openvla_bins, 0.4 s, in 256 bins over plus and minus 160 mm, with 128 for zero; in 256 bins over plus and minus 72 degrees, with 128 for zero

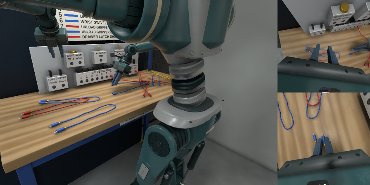R -138 -57 898, -44 90 1, -62 -31 72, 11. L -367 -172 706, -18 57 80, 96 -8 28, 26. Base. Camera 345, 3 -93 -38

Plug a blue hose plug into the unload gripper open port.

167 81 174 135 174 128 0 128 128 128 128 128 128 59 128 128 128
